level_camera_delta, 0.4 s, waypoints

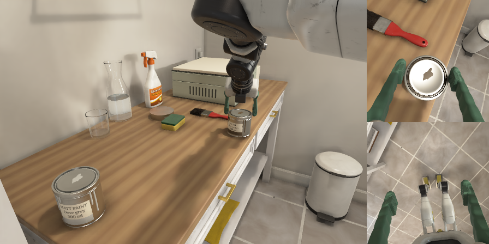R 529 49 480, 0 100 0, 97 0 25, 124. L 202 322 802, 16 79 59, 96 0 -26, 85. Camera 415, -1 42 91, 100 3 0

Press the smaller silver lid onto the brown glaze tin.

R500500500 L500503500500500500520
